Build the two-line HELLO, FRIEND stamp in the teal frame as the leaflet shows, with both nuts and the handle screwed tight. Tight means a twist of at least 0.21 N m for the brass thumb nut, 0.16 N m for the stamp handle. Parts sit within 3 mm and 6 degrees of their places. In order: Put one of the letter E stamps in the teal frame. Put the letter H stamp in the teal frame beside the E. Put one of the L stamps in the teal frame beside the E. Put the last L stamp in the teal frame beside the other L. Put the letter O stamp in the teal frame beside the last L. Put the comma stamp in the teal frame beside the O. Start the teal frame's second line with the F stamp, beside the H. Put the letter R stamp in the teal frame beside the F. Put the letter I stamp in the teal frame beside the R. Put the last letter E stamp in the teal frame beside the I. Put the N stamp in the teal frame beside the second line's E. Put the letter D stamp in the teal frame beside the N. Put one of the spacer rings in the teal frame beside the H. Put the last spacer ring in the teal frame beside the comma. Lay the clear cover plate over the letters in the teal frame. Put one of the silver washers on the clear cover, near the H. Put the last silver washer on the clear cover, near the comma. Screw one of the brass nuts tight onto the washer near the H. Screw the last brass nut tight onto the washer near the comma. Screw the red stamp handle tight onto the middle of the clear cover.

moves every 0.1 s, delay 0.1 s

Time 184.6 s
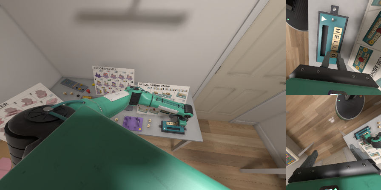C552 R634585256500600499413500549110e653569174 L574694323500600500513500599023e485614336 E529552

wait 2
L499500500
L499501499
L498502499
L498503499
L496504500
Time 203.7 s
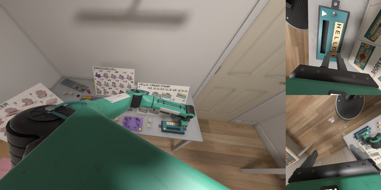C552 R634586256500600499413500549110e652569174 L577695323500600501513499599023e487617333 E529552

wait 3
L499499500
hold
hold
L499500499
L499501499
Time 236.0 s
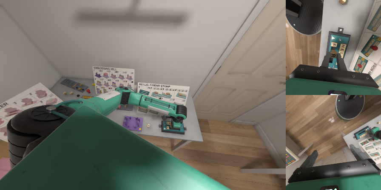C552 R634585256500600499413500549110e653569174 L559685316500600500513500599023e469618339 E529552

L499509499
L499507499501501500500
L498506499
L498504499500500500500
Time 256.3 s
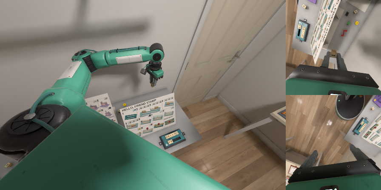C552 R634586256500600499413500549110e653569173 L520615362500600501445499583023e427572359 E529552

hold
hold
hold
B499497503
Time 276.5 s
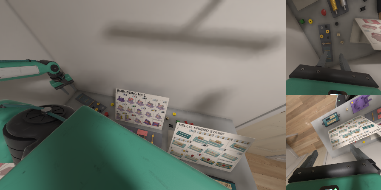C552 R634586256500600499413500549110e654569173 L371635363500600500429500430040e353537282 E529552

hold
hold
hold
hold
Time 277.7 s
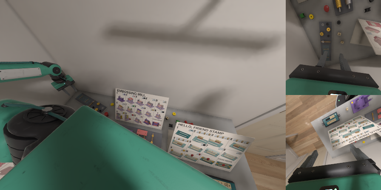C552 R634586257500600499413500549110e654570174 L370639364497600503438500421040e353537284 E529552

L497513500503484505500
L497514499503484505500
L497514498503484506500
L497513498503483506500
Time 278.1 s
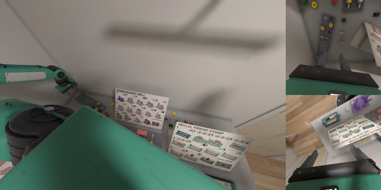C552 R634586257500600499413500549110e654570174 L369645364489599505458500409040e354537287 E529552

L497512499502483506500
L498511499501484506500
L499512500501484506500
L499512499501484506500
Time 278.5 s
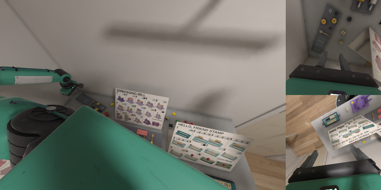C552 R634586257500600499413500549110e654570174 L368650364479598504481500402040e355540292 E529552

L498513498500484506500
L498513498500484506500
L497513498500484506500
L496513498500483505500
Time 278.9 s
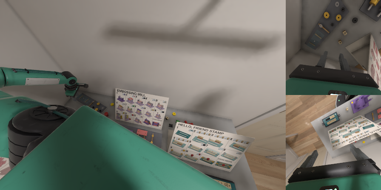C552 R634586257500600499413500549110e654570174 L367656364470595498505500400040e356544299 E529552

L496514498499483505500
L497515498498484506500
L498516497498484506500
L498517496498484506500
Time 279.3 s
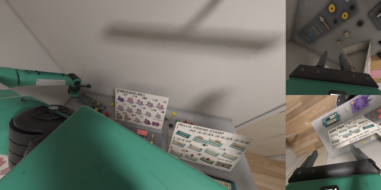C552 R634586257500600499413500549110e654570174 L366663363464593489529500404040e359550305 E529552

L497518495498484505500
L496519495497484505500
L495522493497484505500
L493525491497485505500
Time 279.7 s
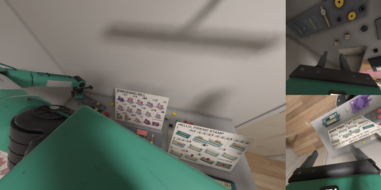C552 R634586257500600499413500549110e654570174 L364672362461589475554499416040e363559314 E529552

L492527489497487504500
L492527489497490503500
L493522490498492502500
L494516492499495502500
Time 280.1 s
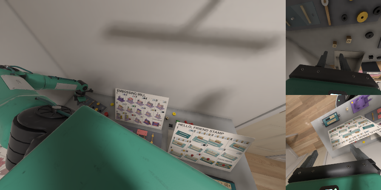C552 R634586257500600499413500549110e654570174 L361682358462585464567499426040e366565318 E529552

L496512493500497501500
L498510494
L498507496
L499506497
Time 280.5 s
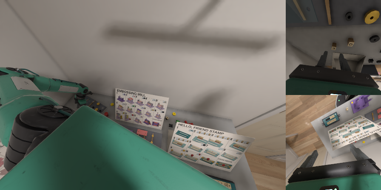C552 R634586257500600499413500549110e654570174 L359689355462584461571500430040e368569320 E529552

L499504498
L499503498
hold
hold
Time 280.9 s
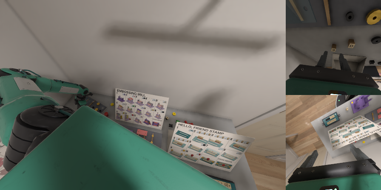C552 R634586257500600499413500549110e654570174 L359691355462584462571500430040e369570321 E529552

hold
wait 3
L500502499500501500496
L499505498
L497509497500501500500
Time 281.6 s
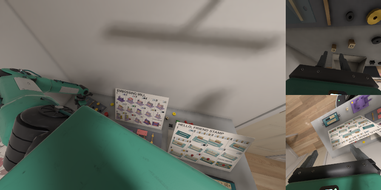C552 R634586257500600499413500549110e654570174 L359692355462584462571500429039e369571321 E529552

L496511496500501500500
L496513495500502500500e506506506
L495514494
L495512494
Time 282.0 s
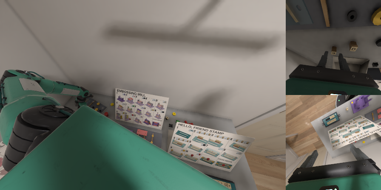C552 R634586257500600499413500549110e654570174 L357697353462584462569499428036e371574322 E529552

L496511493
L498508495
L498505497
hold
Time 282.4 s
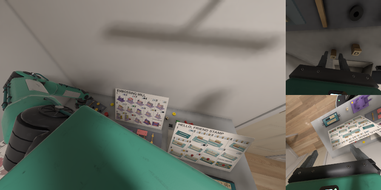C552 R634586257500600499413500549110e654570174 L356702351461584462569499428036e372576323 E529552

hold
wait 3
L501499499500499500500
L501499499500498500464
hold
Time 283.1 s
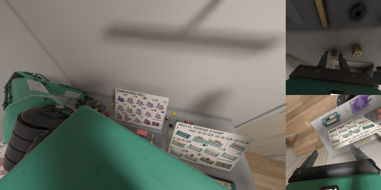C552 R634586257500600499413500549110e653570174 L355702351462584462569499428036e372577323 E529552

hold
hold
hold
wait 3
L501491499
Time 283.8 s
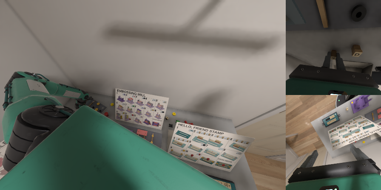C552 R634586257500600499413500549110e653570174 L356702351462584462570499429017e372577324 E529552

L502482500
L503472503501502500500
L505467504501505500500
L508465505500509500500
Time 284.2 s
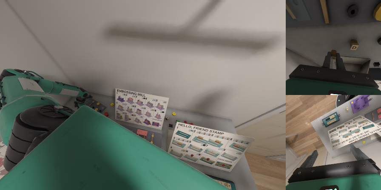C552 R634586257500600499413500549110e654569174 L357692352461585464567500426017e368569320 E529552

L511467506500513499500
L512469505501516499500
L512470505501516499500
L511472505501516498500
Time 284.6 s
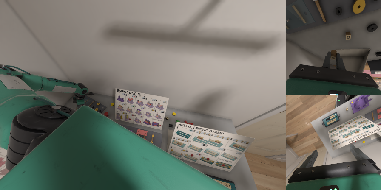C552 R634586257500600499413500549110e653570174 L361680355456585473552500415017e365562316 E529552

L510474505501516498500
L510473504501516499500
L510472504500516499500
L511471504500516498500
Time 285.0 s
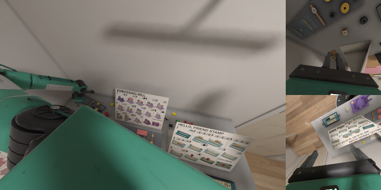C552 R634586257500600499413500549110e654570174 L366669357452587485531500405017e361555310 E529552

L510471504500516498500
L510473504500516499500e493489484
L510477504500515499500
L510480503501513499500
